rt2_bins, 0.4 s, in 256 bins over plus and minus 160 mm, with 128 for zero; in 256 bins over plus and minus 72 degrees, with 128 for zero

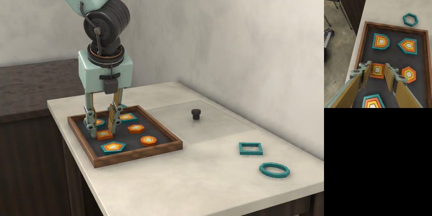R 901 -74 39, 0 41 -91, 100 0 0, 42. Camera 647 -1132 459, 36 87 -33, 92 -39 -3

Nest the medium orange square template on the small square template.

0 128 128 127 128 128 128 173
